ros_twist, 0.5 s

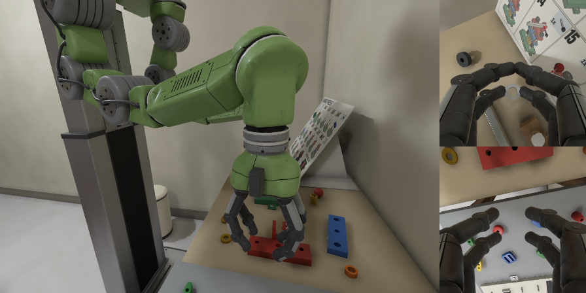R 489 -328 110, 0 0 -100, 99 -15 0, 31, tips 18 -24 147, 18 23 146, -18 24 147, -18 -23 147. L 499 329 65, 31 57 -76, 88 -48 0, 0, tips 19 8 143, 18 -4 142, -18 -15 146, -18 16 146. Base. Camera 513 -601 345, -30 91 -28, 95 29 -6

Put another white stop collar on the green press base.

right_twist: {linear: {x: 0.000, y: 0.000, z: 0.000}, angular: {x: 0.00, y: 0.00, z: 0.00}}
right_gripper: {position: 0.031}
right_thumb: {thumb_x: 0.000, thumb_y: 0.000, thumb_z: 0.000}
right_index: {index_x: 0.000, index_y: 0.000, index_z: 0.000}
right_middle: {middle_x: 0.000, middle_y: 0.000, middle_z: 0.000}
right_ring: {ring_x: 0.000, ring_y: 0.000, ring_z: 0.000}
left_twist: {linear: {x: -0.122, y: -0.200, z: 0.077}, angular: {x: 0.00, y: 0.00, z: 0.00}}
left_gripper: {position: 0.000}
left_thumb: {thumb_x: 0.000, thumb_y: 0.000, thumb_z: 0.000}
left_index: {index_x: 0.000, index_y: 0.000, index_z: 0.000}
left_middle: {middle_x: 0.000, middle_y: 0.000, middle_z: 0.000}
left_ring: {ring_x: 0.000, ring_y: 0.000, ring_z: 0.000}
cmd_vel: {linear: {x: 0.000, y: 0.000}, angular: {z: 0.000}}
